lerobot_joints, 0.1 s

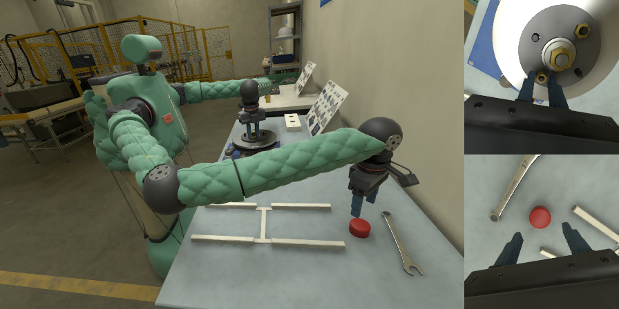R joints 81 48 -74 72 -99 97 -115, 939 -466 103, 0 0 -100, -67 -74 0, 72. L joints 87 23 -80 118 91 -99 -148, 590 -83 158, 0 0 -100, 89 46 0, 24. Torso joints 567. Base. Camera 729 -973 535, -24 86 -45, 97 21 -12
{"right_j1.pos": 80.9, "right_j2.pos": 47.9, "right_j3.pos": -73.7, "right_j4.pos": 71.9, "right_j5.pos": -99.1, "right_j6.pos": 96.7, "right_j7.pos": -115.2, "right_grip.pos": 65, "left_j1.pos": 86.9, "left_j2.pos": 22.5, "left_j3.pos": -80.3, "left_j4.pos": 117.5, "left_j5.pos": 90.8, "left_j6.pos": -98.5, "left_j7.pos": -147.7, "left_grip.pos": 21, "t1.pos": 567.3, "forward.pos": 0.0, "left.pos": 0.0, "turn_left.pos": 0.0}

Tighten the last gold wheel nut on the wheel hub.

{"right_j1.pos": 81.0, "right_j2.pos": 47.9, "right_j3.pos": -73.7, "right_j4.pos": 72.0, "right_j5.pos": -99.1, "right_j6.pos": 96.7, "right_j7.pos": -115.1, "right_grip.pos": 65, "left_j1.pos": 87.0, "left_j2.pos": 22.5, "left_j3.pos": -80.2, "left_j4.pos": 117.7, "left_j5.pos": 90.9, "left_j6.pos": -98.6, "left_j7.pos": -147.6, "left_grip.pos": 29, "t1.pos": 567.3, "forward.pos": 0.0, "left.pos": 0.0, "turn_left.pos": 0.0}
